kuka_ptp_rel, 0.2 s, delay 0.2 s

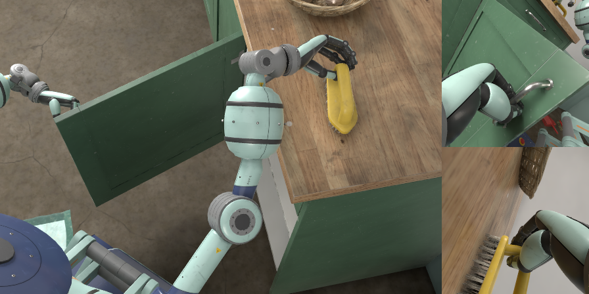R joints 104 8 -58 41 8 -80 -22, 779 -286 516, 24 -89 -38, 97 25 3, 8, tips 15 35 124, 21 58 126, 4 58 126, -13 58 121. L joints 79 71 -101 79 -9 76 149, 447 316 155, -58 -76 -29, -80 60 0, 0, tips 15 -42 123, 21 -47 124, 5 -47 121, -13 -49 122. Torso joints 5. Camera 21 -444 1483, 41 25 -88, 55 -83 2

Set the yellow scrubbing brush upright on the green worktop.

R: GRIP(11.4)
R: SET_thumb({thumb_x -0.1, thumb_y -3.6, thumb_z 0.1})
R: SET_index({index_x 0.0, index_y 3.3, index_z 0.1})
R: SET_middle({middle_x 0.0, middle_y 3.5, middle_z 0.0})
R: SET_ring({ring_x 0.0, ring_y 3.0, ring_z 0.0})
L: GRIP(0.6)
